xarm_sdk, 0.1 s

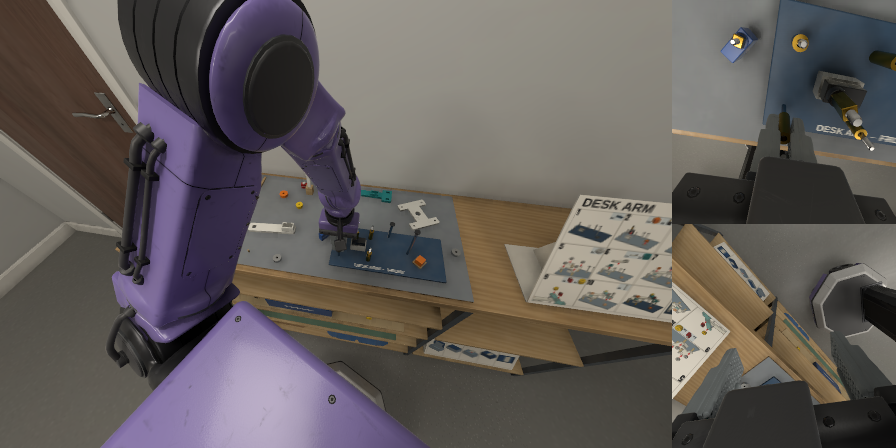R 390 -336 302, 0 0 -100, -99 10 0, 94. L 407 229 79, 0 0 -100, 41 -91 0, 13. Base. Head 34 52. Camera 112 41 615, 52 35 -78, 56 -83 0
right.set_servo_cartesian([389.9, -335.7, 301.6, -179.9, -0.1, -96.0])
right.set_gripper_position(850)
left.set_servo_cartesian([407.2, 228.8, 79.3, 180.0, 0.0, 23.9])
left.set_gripper_position(115)
base.move(0.0, 0.0, 0.0)
head.move(33.8, 51.6)

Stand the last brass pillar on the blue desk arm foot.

right.set_servo_cartesian([390.7, -335.5, 301.4, -180.0, -0.1, -96.0])
left.set_servo_cartesian([408.1, 229.3, 56.2, 180.0, -0.1, 23.9])
left.set_gripper_position(0)
base.move(-0.1, 0.0, 0.0)
